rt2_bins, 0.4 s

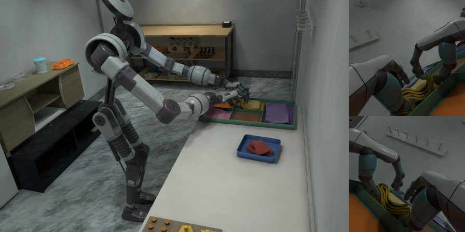R 804 236 50, 66 23 -71, 67 23 70, 41, tips 21 28 153, 30 89 154, 6 90 154. L 815 322 55, 58 -40 -71, -58 41 -71, 43, tips 21 -26 153, 30 -89 155, 6 -89 155. Base. Camera 803 -1849 1024, -21 87 -45, 98 19 -7

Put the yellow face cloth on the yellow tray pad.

0 122 130 138 128 128 128 160 128 127 129 128 128 128 128 128 128 121 129 138 128 128 128 163 128 128 128 128 128 128 128 128 128 128 128 128
